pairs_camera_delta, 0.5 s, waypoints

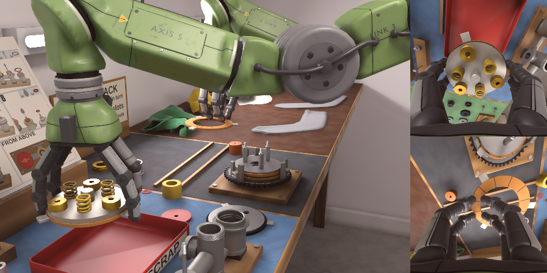R 35 -56 1053, 0 95 30, -61 24 -76, 7, tips 19 -11 146, 18 11 147, -18 13 147, -18 -14 147. L -158 92 591, 2 95 30, 99 4 -17, 102, tips 19 55 149, 18 -63 148, -18 -63 147, -18 68 148. Base. Camera 391, -1 -96 -29

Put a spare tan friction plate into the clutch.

R: position x=+117 y=+42 z=-100 rotation rx=-0.4 ry=+15.9 rz=+4.1 grip=-7 thumb thumb_x=+0 thumb_y=+13 thumb_z=-6 index index_x=+0 index_y=-22 index_z=-11 middle middle_x=+0 middle_y=-22 middle_z=-11 ring ring_x=+0 ring_y=+21 ring_z=-10 | L: position x=-1 y=-1 z=+0 rotation rx=-0.1 ry=+0.0 rz=+0.1 grip=-15 thumb thumb_x=-1 thumb_y=-17 thumb_z=+1 index index_x=+2 index_y=+31 index_z=+2 middle middle_x=+2 middle_y=+31 middle_z=+2 ring ring_x=+2 ring_y=-38 ring_z=+4 | base forward=+0 left=+0 turn_left=+0.0
